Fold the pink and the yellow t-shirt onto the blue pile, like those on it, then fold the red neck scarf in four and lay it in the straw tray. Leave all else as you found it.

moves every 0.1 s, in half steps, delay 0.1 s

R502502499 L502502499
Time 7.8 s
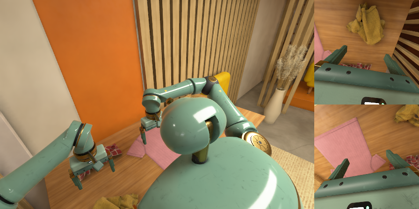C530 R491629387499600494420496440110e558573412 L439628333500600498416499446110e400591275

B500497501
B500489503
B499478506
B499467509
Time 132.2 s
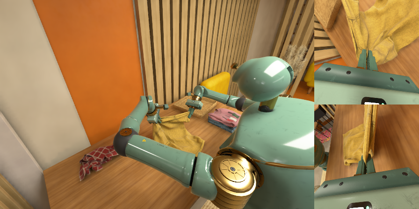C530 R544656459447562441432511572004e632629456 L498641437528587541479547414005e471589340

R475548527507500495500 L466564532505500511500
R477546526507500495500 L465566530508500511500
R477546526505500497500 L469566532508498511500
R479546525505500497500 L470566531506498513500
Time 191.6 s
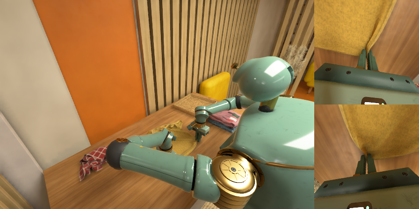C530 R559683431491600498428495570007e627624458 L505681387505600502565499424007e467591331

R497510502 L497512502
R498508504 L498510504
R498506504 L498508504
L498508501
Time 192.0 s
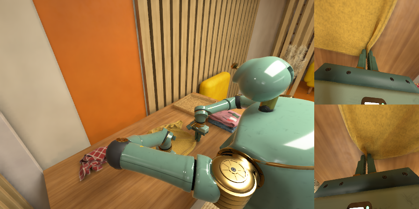C530 R558682432491600498428496570007e627624458 L505681388505600502565499424007e467591331

hold
R500510497500500500495 L500508500500500500495
hold
R500510500
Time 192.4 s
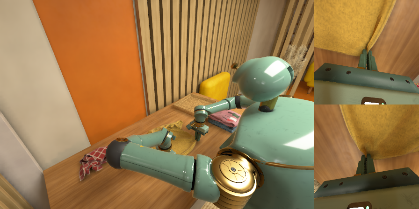C530 R558682432491600498429496570004e626624458 L505681388505600502565499424004e467591331

hold
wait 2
R496480505499500506500 L497478502505500497500e496476483
R491448509495500511500 L493446505509500496500
R490436510494500512500 L491436504511500495500
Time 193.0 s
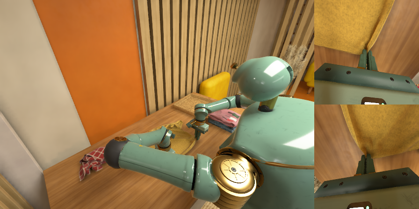C530 R557675433487599496429494570004e628621460 L504674389506600506565501424004e466587327

R488438514495500511500 L487442506510500493500
R486438518495500511500 L485444510510500493500
R486436518496500512500 L486440515511500495500
R486436518496500512500 L486438518511500495500
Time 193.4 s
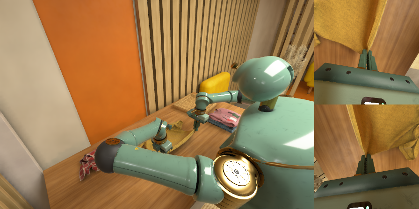C530 R554661436480598493429490570004e629616461 L501660391510598514565504424004e465582321

R484436519496498512500 L484436519511500495500
R481438521496498512500 L483436522511502495500
R481436521495498511500 L482436523511502495500
R481436521495498511500e493478505 L480432524511502495500
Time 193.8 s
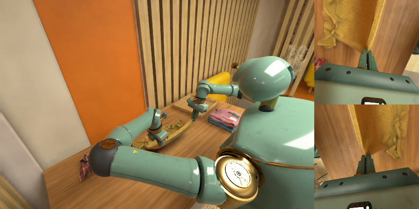C530 R549645441471595490430486570004e630609463 L497643396515596522565507424004e465577314

R479438522496500512500e491480504 L477432523511500495500
R479436525496500512500e491474504 L476432525512500496500
R477434526496498512500e488470504 L476436525512502496500
R476434529496498512500e485470503 L474436526511502495500
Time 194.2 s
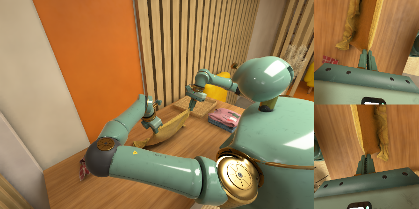C530 R543626447462591486430481569004e627602464 L492623402519593531564512425004e466571311

R476436529496500512500 L475436527511500495500
R475438527498500511500 L476438529512500496500
R475438527499498513500 L478438528512502496500
R474438526500498514500 L476438529513502498500
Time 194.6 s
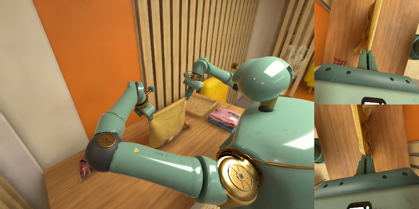C530 R537610453454587483432477569004e623594465 L486607408523589539564516425004e467568312

R474440526503498515500 L476442529514502502500e510476510
R475442527505498514500 L475442527514502502500
R476442525505500514500 L475442527514502502500
R475442527505500514500 L474444529514502502500
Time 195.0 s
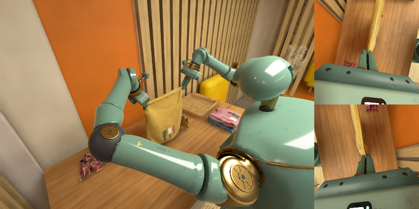C530 R531594459445582484433469568004e619586464 L480591415523585547563524426004e470563316

R475444530505498514500 L474446529514502502500
R476446532505498514500 L474446529514500502500
R475448530505498514500 L475446530514500502500
R473450531505498514500 L475448530515502504500
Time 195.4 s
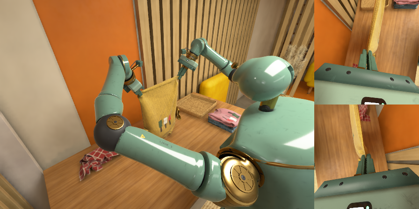C530 R525580466438577485435460565004e613578461 L474577421522580555561533428004e472559321

R473450531505498514500 L473450531515502504500
R472450530505500514500e466468483 L472452532514502502500
R475454527504500512500 L470456531514502502500
R486476518503500508500 L481478518
